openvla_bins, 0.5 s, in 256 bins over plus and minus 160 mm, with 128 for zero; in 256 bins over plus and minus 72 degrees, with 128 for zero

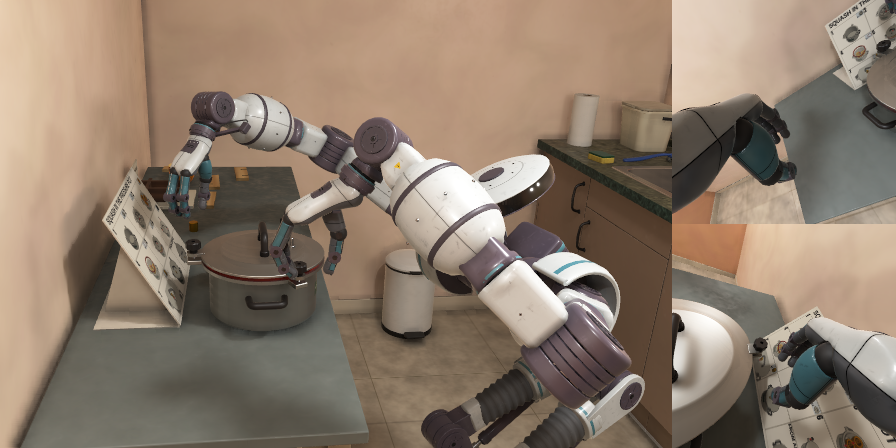R -349 -43 1627, -3 94 34, -48 28 -83, 50, tips 21 23 154, 34 94 155, 9 93 154. L -46 74 1195, -4 94 34, 98 -2 18, 47, tips 22 -24 153, 34 -91 155, 9 -91 154. Base. Camera 762, 4 -94 -34

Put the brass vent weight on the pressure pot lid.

111 95 212 128 127 127 107 128 128 128 128 128 128 128 128 128 128 128 128 128 128 128 101 128 128 128 128 128 128 128 128 128 128 128 128
